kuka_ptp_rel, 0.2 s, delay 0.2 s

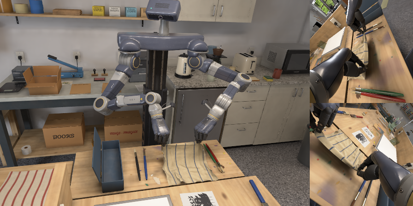R joints 45 42 -88 110 17 -79 45, 463 -81 105, 1 0 -100, 98 19 1, 0, tips 14 38 125, 19 51 126, 7 45 63, -10 43 56, -22 42 51. L joints 52 71 -98 94 89 -51 -33, 469 114 108, 0 0 -100, -35 94 0, 0, tips 15 -39 125, 17 -53 126, 6 -45 62, -10 -43 56, -22 -42 51. Torso joints 671. Base. Camera 1336 -342 777, -87 21 -44, 21 98 5

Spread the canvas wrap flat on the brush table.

R: PTP_REL {A1 6.24, A2 -2.20, A3 -8.90, A4 1.33, A5 -4.64, A6 2.29, A7 2.15}
L: PTP_REL {A1 2.39, A2 -2.26, A3 -3.47, A4 1.38, A5 -0.88, A6 0.92, A7 -4.17}
